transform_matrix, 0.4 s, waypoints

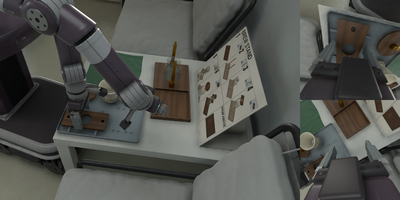R 590 -78 159, 8 58 -81, 99 -13 0, 92. L 336 -124 34, -1 0 -100, -23 97 1, 88. Base. Camera 743 -652 844, -18 65 -74, 94 34 6
right matrix: 0.104 0.992 0.076 0.590 0.802 -0.129 0.583 -0.078 0.588 0.001 -0.809 0.159; gripper: 0.092
left matrix: -0.973 -0.232 -0.008 0.336 -0.232 0.973 0.005 -0.124 0.006 0.006 -1.000 0.034; gripper: 0.088
base: 0.000 0.000 0.000

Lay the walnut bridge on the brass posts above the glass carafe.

right matrix: 0.108 0.991 0.081 0.590 0.800 -0.135 0.584 -0.077 0.590 0.002 -0.808 0.159
left matrix: -0.972 -0.235 -0.006 0.337 -0.235 0.972 0.002 -0.125 0.005 0.003 -1.000 0.022
